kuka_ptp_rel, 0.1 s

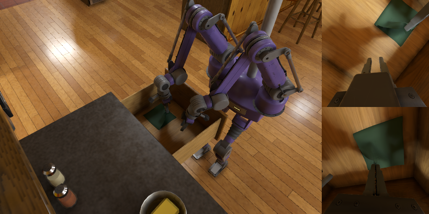R joints 9 32 156 5 90 -170, 318 -222 61, -12 8 -99, -33 -94 -3, 2. L joints -27 31 155 6 71 -21, 337 -66 76, 11 -24 -96, -72 -69 8, 23. Torso joints 281. Camera 919 422 1149, -42 -49 -77, -77 64 1

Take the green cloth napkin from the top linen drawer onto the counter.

R: PTP_REL {A1 1.52, A2 -0.63, A3 -0.47, A4 1.82, A5 -1.27, A6 3.28}
R: GRIP(0.0)
